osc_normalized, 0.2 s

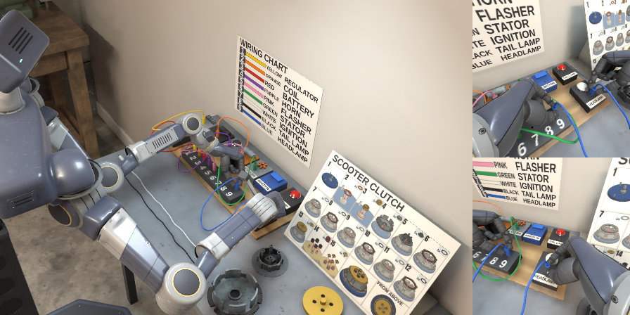R 589 -236 74, -1 56 -83, 100 1 0, 0, tips 14 36 124, 16 58 127, 6 44 67, -10 42 60, -21 40 54. L 596 -104 75, -12 -53 -84, -98 19 2, 0, tips 15 -36 125, 16 -58 126, 7 -44 68, -10 -41 60, -22 -40 55. Base. Camera -93 -1022 1114, 46 62 -63, 82 -57 4

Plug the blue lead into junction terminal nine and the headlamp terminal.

[-0.001, 0.001, -0.004, 0.000, 0.000, 0.000, 1.00, 0.003, 0.024, -0.006, 0.001, -0.022, -0.005, 0.000, 0.000, 0.006, 0.000, 0.000, 0.000, 0.000, 0.000, 0.000, -0.003, -0.001, -0.003, 0.000, 0.000, 0.000, 1.00, -0.002, -0.034, -0.012, 0.006, 0.037, -0.012, 0.000, 0.000, 0.000, 0.000, 0.000, 0.000, 0.000, 0.000, 0.000, 0.000, 0.000, 0.000]
